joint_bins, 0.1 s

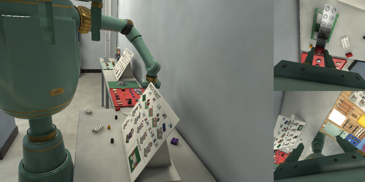R joints 126 30 -105 90 -99 114 -160, 451 -148 528, 0 0 -100, 0 -100 0, 110. L joints 55 88 -99 92 96 -58 -19, 244 580 112, -10 9 -99, -71 -71 0, 31. Torso joints 476. Base. Camera 797 -432 567, -51 79 -34, 83 55 6

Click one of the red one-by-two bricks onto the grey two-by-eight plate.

128 128 128 128 128 128 128 255 128 127 128 127 128 129 127 0 128 128 128 128
